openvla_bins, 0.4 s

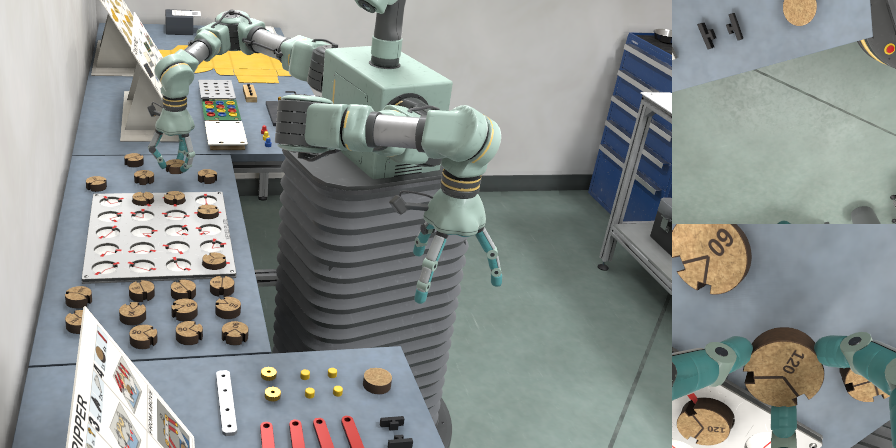R -410 -156 2070, -8 88 47, 94 -9 34, 45, tips 0 -31 146, 26 15 146, -27 15 146. L 176 80 1305, -8 88 47, -44 -46 78, 142, tips 0 82 147, 71 -41 147, -71 -41 147. Base. Camera 932, 8 -88 -47

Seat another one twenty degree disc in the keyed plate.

138 156 70 125 168 150 54 128 128 128 128 128 128 128 128 128 128 128 128 128 128 128 255 128 128 128 128 128 128 128 128 128 128 128 128
